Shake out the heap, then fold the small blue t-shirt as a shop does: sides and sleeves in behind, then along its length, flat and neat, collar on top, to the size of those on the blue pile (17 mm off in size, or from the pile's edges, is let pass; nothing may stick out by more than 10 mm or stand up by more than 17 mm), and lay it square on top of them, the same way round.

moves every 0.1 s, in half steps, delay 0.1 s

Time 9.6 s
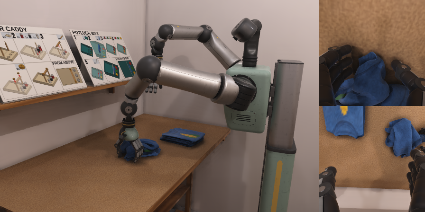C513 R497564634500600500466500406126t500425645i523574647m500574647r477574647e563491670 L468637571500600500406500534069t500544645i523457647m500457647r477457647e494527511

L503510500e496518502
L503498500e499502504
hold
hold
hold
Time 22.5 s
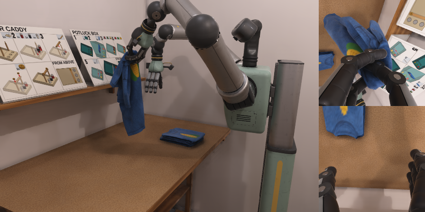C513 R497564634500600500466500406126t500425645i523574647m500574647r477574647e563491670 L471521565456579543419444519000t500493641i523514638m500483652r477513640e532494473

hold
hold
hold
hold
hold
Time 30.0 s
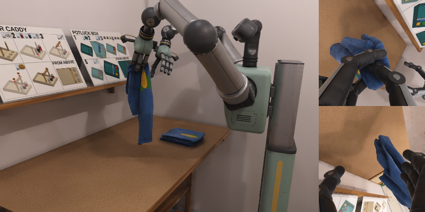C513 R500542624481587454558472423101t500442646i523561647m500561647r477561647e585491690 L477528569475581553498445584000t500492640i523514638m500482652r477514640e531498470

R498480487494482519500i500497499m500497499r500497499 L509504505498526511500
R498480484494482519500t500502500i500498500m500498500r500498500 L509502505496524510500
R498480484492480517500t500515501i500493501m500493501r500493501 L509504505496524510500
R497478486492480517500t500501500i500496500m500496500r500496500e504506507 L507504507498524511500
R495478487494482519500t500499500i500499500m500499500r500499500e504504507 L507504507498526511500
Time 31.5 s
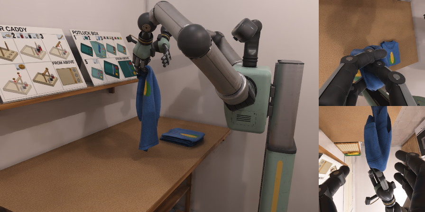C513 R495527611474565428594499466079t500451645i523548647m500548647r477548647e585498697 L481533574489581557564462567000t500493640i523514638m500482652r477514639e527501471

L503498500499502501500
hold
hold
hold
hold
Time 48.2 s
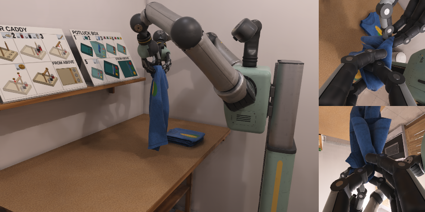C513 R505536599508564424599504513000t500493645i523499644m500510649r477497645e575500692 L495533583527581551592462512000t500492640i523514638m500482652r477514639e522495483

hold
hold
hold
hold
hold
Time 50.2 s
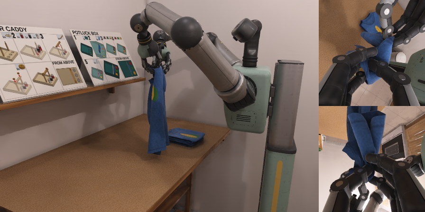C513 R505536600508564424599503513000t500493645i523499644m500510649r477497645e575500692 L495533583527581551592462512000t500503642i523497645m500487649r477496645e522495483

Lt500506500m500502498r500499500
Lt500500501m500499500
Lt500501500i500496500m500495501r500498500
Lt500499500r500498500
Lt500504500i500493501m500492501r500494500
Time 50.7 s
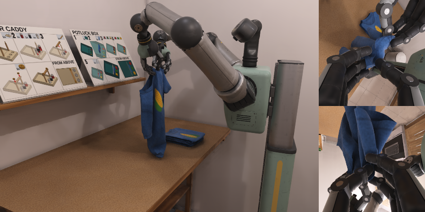C513 R505536600508564424599504513000t500494645i523499644m500510649r477497644e575500692 L495533583527581551592462512007t500515645i523490646m500490646r477489647e522495483

Lt500505500i500494500m500492500r500495500
Lm500496500
hold
Lt500501500i500499500r500499500
Lt500501500i500499500r500499500
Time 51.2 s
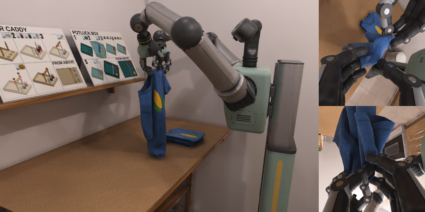C513 R505536600508564424599504513000t500494645i523499644m500510649r477497644e575500692 L495533583527581551592462512020t500519645i523483646m500481646r477483647e522495483

Lt500504500i500496500m500497500r500496500
Lr500496500
hold
Lt500501500i500499500m500500501r500499500
Lt500503500i500496500m500497500r500497500
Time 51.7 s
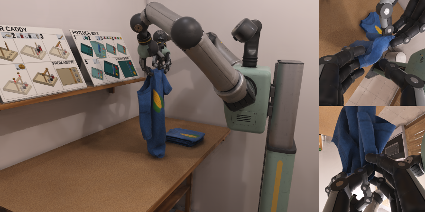C513 R505536600508564424599504513000t500494645i523499644m500510649r477497644e575500692 L495533583527581551592462512026t500522645i523479646m500479647r477479647e522495483

Lt500504500m500496500r500496500
hold
hold
hold
hold
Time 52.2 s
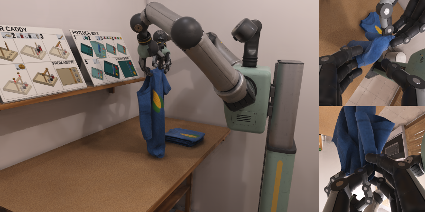C513 R505536600508564424599504513000t500494645i523499644m500510649r477497644e575500692 L495533583527581551592462512034t500526645i523476646m500475647r477476647e522495483

L504494498t500504500i500496501m500497500r500496500
L503492497t500501500i500499501m500500499r500499500
L500490494t500504500i500496500m500497500r500496500
L498488493t500501500i500499500m500500499r500500499
L498484493t500504500i500496500m500496500r500496500
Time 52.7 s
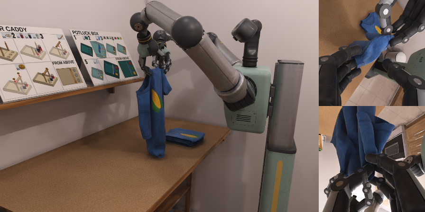C513 R505536600508564424599504513000t500494645i523499644m500510649r477497644e575500692 L495532582527581551592462512038t500529645i523473647m500473646r477473647e522494483

L498480493t500501500i500499500m500499500r500499500
L497478489t500504499i500496499m500495500r500496500
L497478483t500501500i500499500m500498500r500499500
L492476473t500504500i500496500m500494500r500496500
L486472465t500501500i500499500m500497500r500499500
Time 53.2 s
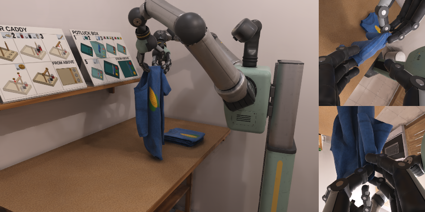C513 R505536600508564424599504513000t500494645i523499644m500510649r477497644e575500692 L493527579527581551592462512046t500532645i523470646m500469646r477470647e525491484

L486472462t500504500i500496500m500496500r500496500e536466509
L487474461t500501500i500499500m500501500r500499500e547460508
L489476465t500504500i500496500m500498500r500496500e541464509
L491482475t500507500i500493500m500495500r500493500e529474510
L495490485t500510500i500490500m500491500r500490500
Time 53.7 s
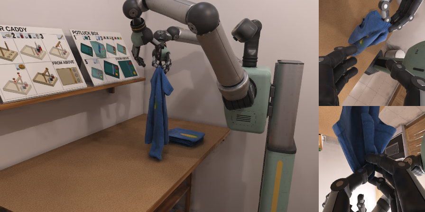C513 R505536600508564424599503513000t500494645i523499644m500510649r477497644e575500692 L489520569527581551592462512051t500535645i523467647m500466646r477467647e535483485

L500496494m500493500
R501498501
hold
hold
hold
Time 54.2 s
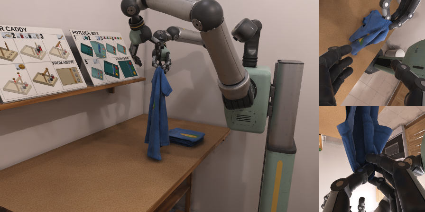C513 R505536600508564424599503513000t500494645i523499644m500510649r477497644e575500692 L488519567527581551592462512068t500544645i523457647m500458646r477457647e537481485

hold
hold
hold
hold
hold
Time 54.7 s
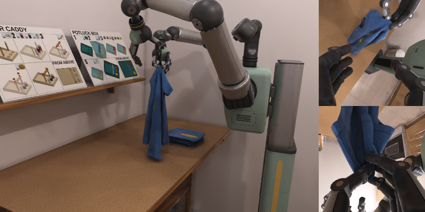C513 R505536600508564424599503513000t500494645i523499644m500510649r477497644e575500692 L488519567527581551592462512069t500544645i523457647m500458646r477457647e537481485

hold
hold
hold
hold
hold
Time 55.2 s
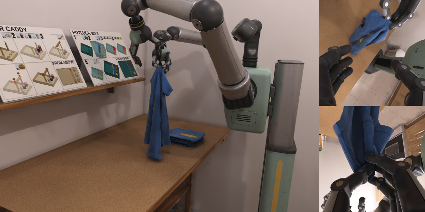C513 R505536600508564424599504513000t500494645i523499644m500510649r477497644e575500692 L488519567527581551592462512069t500544645i523457647m500458646r477457647e537481485

hold
hold
hold
R503496500 L500500494500494497500
R503492500499500501500 L497504489497488492500
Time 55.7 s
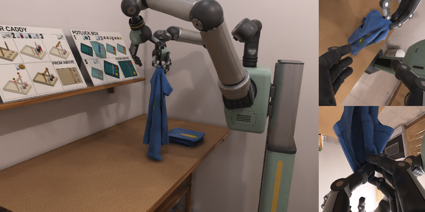C513 R505536600508564424599503513000t500494645i523499644m500510649r477497644e575500692 L488519567527581551592462512069t500544645i523457647m500458646r477457647e537481485

R504488498499500504500 L495508482495480487500
R506486500 L492510479495474485500
R506486500 L492510476494474483500
R503486500499500501500 L492510476492472482500
R503484500497500503500 L494510480495472482500
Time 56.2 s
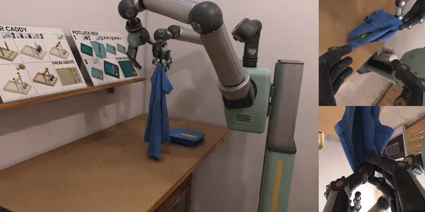C513 R505534599507564423599505513000t500494645i523499644m500510649r477497644e576499692 L485522562527580553582452530069t500544645i523457647m500458646r477457647e536484483

R503484500499500504500 L492512482495472482500
R504486498 L491512480492472482500
R506486500499498501500 L492512482494474483500
R506486500497498503500 L494514483494474483500
R503486500 L494516483494472483500
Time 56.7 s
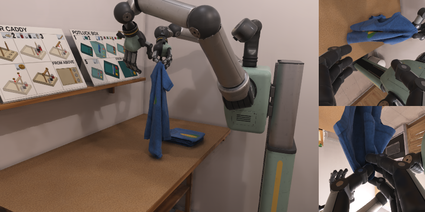C513 R505530599506563423599508514000t500494645i523499644m500510649r477497644e577499693 L482525557526578556562442552069t500544645i523457647m500458646r477457647e534487479

R503486500499500504500 L492516485494472483500
R506486500 L494516486495472482500
R508488500 L495516487495472482500
R508488500499498501500 L495516487494474483500
R506488500499498504500 L494516489494474483500
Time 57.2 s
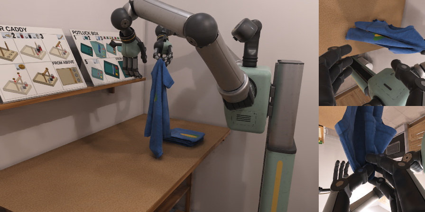C513 R506527599505563422598510514000t500494645i523499644m500510649r477497644e578498693 L480530552524577559535436569069t500544645i523457647m500458646r477457647e531493474

R503488503 L495516490494472483500
R504488501497500503500 L497518492494472483500
R506490500 L497518492492474482500
R504492501499500501500 L497518494492476479500
R506490503500498503500 L496518496494478478500t500499500i500501500m500501500r500501500
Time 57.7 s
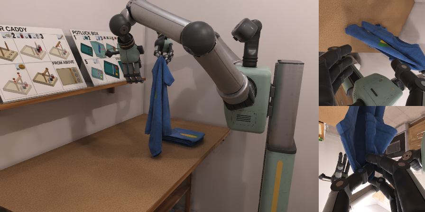C513 R506524599504561421598513515000t500494645i523499644m500510649r477497644e578498693 L478535549522577560505437578069t500544645i523457647m500458646r477457647e529499470

R506490500499498504500 L496518496492480476500
R506490500497498503500 L496520496491480475500
R506490500497498503500 L497520497492480476500i500501500r500501500
R506488503 L497522497492480476500t500499500i500501500m500501500r500501500e488498513
R506490500499498501500 L496522496491480475500t500497500i500502500m500502500r500502500e491494516
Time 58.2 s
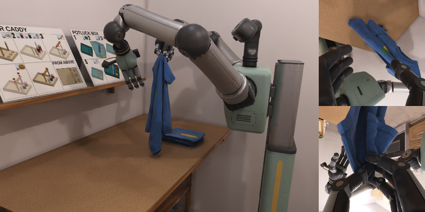C513 R507522599503561421598515516000t500494645i523499644m500510649r477497644e579498694 L476540548527576560478444580068t500544645i523458647m500458646r477458647e526501472

R506490500497498503500 L496522496491480475500t500499500e488498516
R506490500497498503500 L497526497491480475500t500497500e483506512
R506490500 L496530499491480475500t500494499i500504500m500503500r500504500e483508509
R506490500500498503500 L496528499492480476500t500499500i500501500m500501500r500501500e483510509
R506492500499498504500 L497528497492480476500i500501500r500501500e483510509
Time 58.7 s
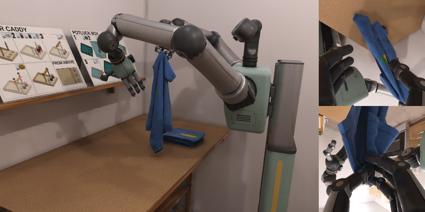C513 R507519598503559420597518517000t500494645i523499644m500510649r477497644e579498694 L474548546534573559449462577063t500541645i523460647m500460646r477460647e523502474

R506492500497498503500 L497528497491480475500e482512510
R507492501497498503500 L496530499491480475500t500501500e482512510
R507492501497498503500 L494530500491480475500
R506492500 L497530500492480476500
R506492500499498501500 L499528501494482478500t500499500i500501500m500501500r500501500
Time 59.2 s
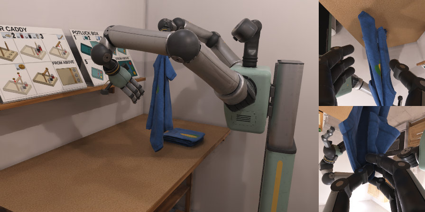C513 R508518598503558419596520518000t500494645i523499644m500510649r477496644e580499694 L472556546540569560430481568062t500541645i523461647m500461646r477461647e519505476

L497528500492484479500
R504496501499498501500 L499520501494488483500e490510505
R504496501 L502512504497492489500e496506499
R504496501499500501500 L503504503498496496500
hold
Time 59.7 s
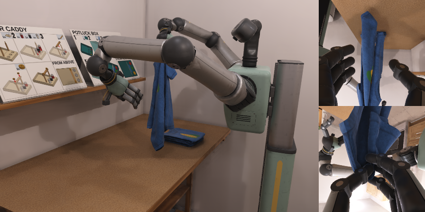C513 R508516598504557418596522520000t500494645i523499644m500510649r477496644e579499694 L471564546544565563418500557061t500540645i523462647m500461646r477462647e516510475

hold
R504498501
hold
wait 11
R500500503501506499500 L504498501500498500500
R496500504501514496500 L506498503500496500500t500499500i500501500m500501500r500501500
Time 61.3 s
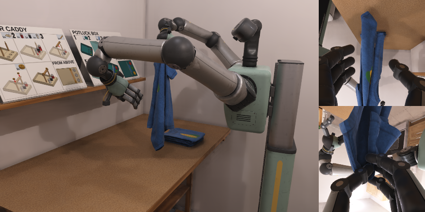C513 R509516598504557418596522520000t500494645i523499644m500510649r477496644e580499695 L471564546543565563418500557061t500540645i523462647m500461646r477462647e516510475

R496498504501522493500 L507500504499494499500t500496500i500502500m500502500r500502500
R494496503501528490500 L509498505499494499500t500499500i500501500m500501500r500501500
R493498504500532489500 L509498505500494500500t500497500i500501500m500501500r500501500
R490498507500532489500 L507496507500492500500t500499500i500501500m500501500r500501500
R490498505501530490500 L506498505500492500500
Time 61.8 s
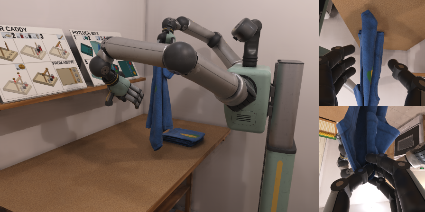C513 R506516599489558419599513496000t500494645i523499644m500510649r477496644e583499696 L472564547540565565415501552058t500538645i523463647m500463647r477463647e517514471

R489496503501530490500 L506498505500494500500i500502500m500502500r500502500
R492498503501530490500 L507498507500494500500r500501500
R492498503501530490500e511486494 L507498507500492500500t500499500r500501500
R490498505501530490500 L509498505500492500500t500497500i500501500m500501500r500502500
R492496503501530490500 L509498505500494500500t500499500i500501500m500501500
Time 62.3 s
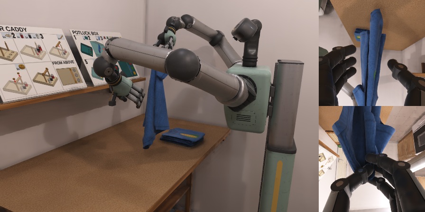C513 R501516599473561426595503468000t500494645i523499644m500510649r477496644e586497696 L473564548536565567411502546055t500538645i523464647m500464647r477464647e519518466

R492498503501532490500 L507498507500494500500t500497500i500502500m500502500
R490498502501532490500 L509500508499492499500t500499500
R492498500501530487500 L510498507499492499500i500501500m500501500
R492498500501530487500 L509498505500494500500
R492496500501530490500 L510498507500494500500i500501500m500501500r500501500
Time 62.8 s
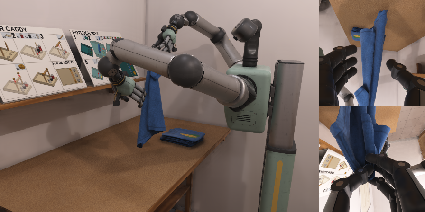C513 R498516600461565435583495444000t500494645i523499644m500510649r477496644e587493693 L474564550532565569409503541052t500536645i523466647m500466647r477466647e521522462

R492496500501530490500 L512498508500492500500t500499500
R492496503501530490500 L512496508500492500500
R492498503501530490500e500476470 L509498508500494500500r500501500
R489498503498530493500 L509498508500494500500
R487498502496532496500 L509498508500492500500
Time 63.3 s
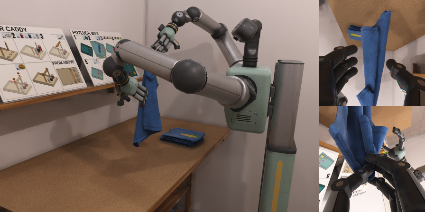C513 R494516600450570450561487422000t500494645i523499644m500510649r477496644e586487687 L476564552528565571406503534051t500535645i523466647m500466647r477466647e523526459

R490498502493532496500 L510498510501492501500
R493498502493530496500 L512502508503494500500
R492498500494532497500 L512502508503494500500
R490500499494532497500 L512500508501494501500
R492500500491532497500 L512500508501492501500
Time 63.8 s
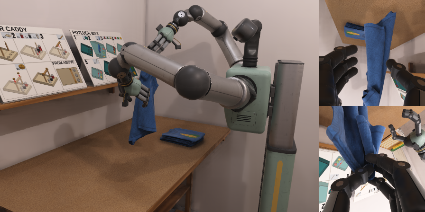C513 R490516600440570461537481409000t500494645i523499644m500510649r477496644e585484682 L478565554524564573404503528051t500535645i523466647m500466647r477467647e525530456

R492498503491532497500 L513502509500492500500
R492498503494530497500e495482468 L514502508500494500500
R492498500494530497500e495480465 L514502508501494501500
R491498497493532496500 L514502508501492501500
R490498499493532496500 L514502508501492501500
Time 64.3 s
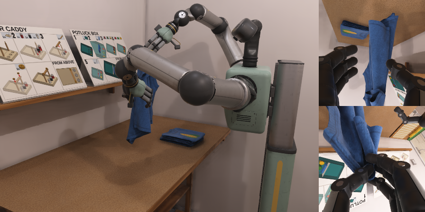C513 R486516600432570476506473404000t500495645i523499644m500511649r477496644e584479674 L481566556518563575402502521051t500535645i523466647m500466647r477467647e528533453

R490498499494532497500 L513504509501494501500
R492496500494532497500 L515504511500494500500
R490496499493532496500 L515504511500492500500
R489498500491530497500 L517504511501492501500
R489498500494530497500 L516506509501494501500
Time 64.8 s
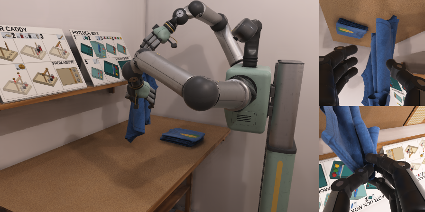C513 R483516600431571491479468408000t500495645i523499644m500511649r477496644e580476663 L484567558513563577401501515051t500535645i523466647m500466647r477467647e531536450

R489498500494532497500 L516506509503494500500
R490498499494530497500e487490447 L516504509500494500500
R492498500494526497500e490492452 L514502508500494500500
R494498500496520499500 L512500508501494501500
R497500500496514499500e498496468 L509500505
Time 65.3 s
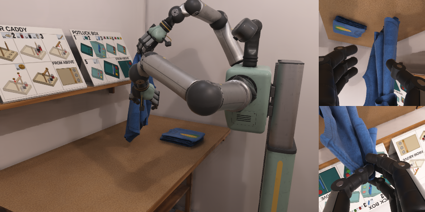C513 R479516600432573506454463419000t500495645i523499644m500511649r477496644e577473651 L487569560508562578400501509051t500535645i523466647m500466647r477467647e534539448

R501498501497508500500 L506500503
R503498503
Rt500512494
hold
hold
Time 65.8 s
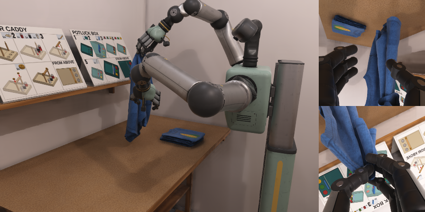C513 R478516600433574509448462423000t500495645i523499644m500511649r477496644e577473647 L488569561506562578400500508051t500535645i523466647m500466647r477467647e534540448

hold
hold
hold
hold
hold
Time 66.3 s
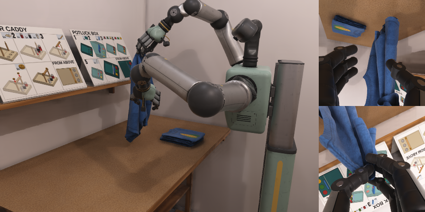C513 R478516600433574509448462423000t500495645i523499644m500511649r477496644e577473647 L488569561506562578400500508051t500535645i523466647m500466647r477467647e534540448

hold
hold
hold
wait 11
R504498501506494497500
R503498503511488497500
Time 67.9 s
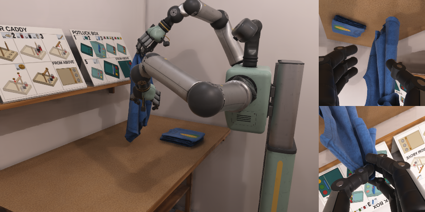C513 R478516600433574509448462423000t500495645i523499644m500511649r477496644e577473647 L488569561506562578400500508051t500535645i523466647m500466647r477467647e534540448

R504498504517480497500
R506498503523476496500
R504498504524476495500
R504498504524474495500
R504498504524474495500
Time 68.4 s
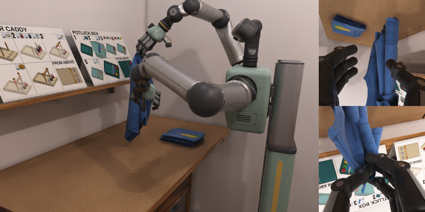C513 R478516600435575510464481409000t500495645i523499644m500511649r477496644e578472645 L488569561506562578400500508051t500535645i523466647m500466647r477467647e534540448

R503498506524474495500
R504498504524474495500
R506498503524474495500
R506498503522474494500e508494486
R504498504522474494500
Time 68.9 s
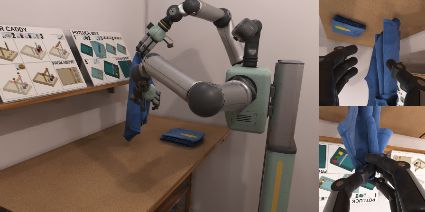C513 R479516601436576511488504401000t500495645i523499644m500511649r477495644e580471644 L488569561506562578400500508051t500535645i523466647m500466647r477467647e534540448

R504498504523476496500
R503500506523476496500
R504498504524474495500
R504496504524474495500
R504498504524474495500
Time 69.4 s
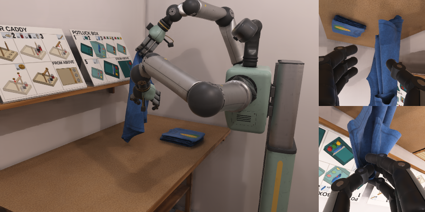C513 R479516602437577512513526404000t500495645i523499644m500511649r477495644e582469641 L488569561506562578400500508051t500535645i523466647m500466647r477467647e534540448

R506498503524474495500
R504498504522474494500e491502497
R503498506522474494500
R503498506522474494500
R504498504524474492500
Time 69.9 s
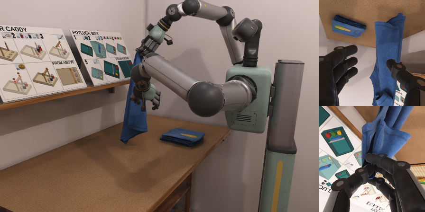C513 R479516603438577514537544418000t500495644i523499644m500511649r477495644e583469640 L488569561506562578400500508051t500535645i523466647m500466647r477467647e534540448

R504496504524474492500e494504492
R503496503522474494500
R502498504522474494500
R502500504522474494500
R504500504522472494500
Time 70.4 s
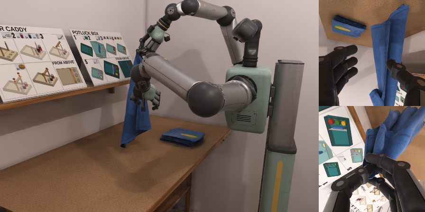C513 R479516604440578516558556441000t500495644i523499644m500511649r477495644e583469638 L488569561506562578400500508051t500535645i523466647m500466647r477467647e534540448

R503498506522474494500
R503498506522474494500e490504493
R502498504521474492500e484508499
R502500504522474491500
R502498504522474494500
